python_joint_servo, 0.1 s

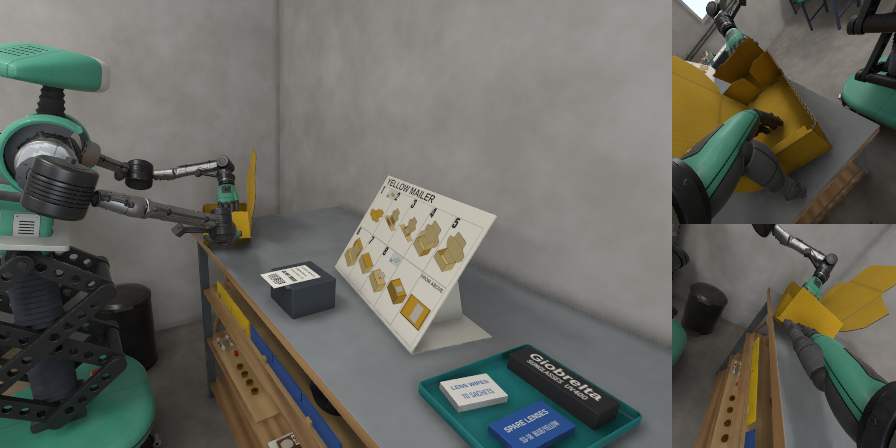R joints 113 92 -124 109 141 -46 -86, 424 -290 790, 10 27 -96, 33 90 28, 30, tips 56 104 74, 27 144 97, 4 154 102, -17 145 98, -40 123 85. L joints 69 22 -50 72 86 -90 -71, 548 53 797, 1 1 -100, 32 95 2, 96, tips 16 9 123, 21 -106 124, 4 -109 125, -13 -107 122, -28 -103 103. Torso joints 175. Base. Camera 114 -1310 1224, 54 79 -29, 83 -56 4
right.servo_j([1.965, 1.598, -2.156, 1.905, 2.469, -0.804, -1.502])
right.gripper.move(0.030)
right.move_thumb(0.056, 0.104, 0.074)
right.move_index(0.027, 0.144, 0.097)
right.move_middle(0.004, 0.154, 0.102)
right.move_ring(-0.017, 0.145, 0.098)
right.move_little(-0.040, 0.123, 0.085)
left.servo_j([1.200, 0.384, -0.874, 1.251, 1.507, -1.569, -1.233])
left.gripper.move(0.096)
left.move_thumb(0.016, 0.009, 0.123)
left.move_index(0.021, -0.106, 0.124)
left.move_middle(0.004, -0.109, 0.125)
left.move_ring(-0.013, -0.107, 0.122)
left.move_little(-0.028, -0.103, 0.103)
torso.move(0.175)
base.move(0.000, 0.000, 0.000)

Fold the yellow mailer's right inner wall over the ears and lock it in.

right.servo_j([1.964, 1.587, -2.156, 1.899, 2.458, -0.801, -1.490])
right.gripper.move(0.029)
right.move_index(0.027, 0.143, 0.097)
right.move_middle(0.004, 0.152, 0.103)
left.servo_j([1.202, 0.374, -0.897, 1.245, 1.482, -1.566, -1.223])
left.gripper.move(0.087)
left.move_thumb(0.015, 0.007, 0.123)
left.move_middle(0.005, -0.098, 0.127)
left.move_little(-0.028, -0.105, 0.102)
